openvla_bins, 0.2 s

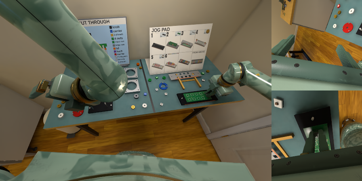R 450 23 605, -3 52 85, 14 85 -51, 11. L -232 29 299, -85 24 47, 53 32 78, 110. Base. Camera 1311, 0 -56 -83

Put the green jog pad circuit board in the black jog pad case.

128 130 128 125 129 127 1 128 128 128 128 128 128 255 128 128 128
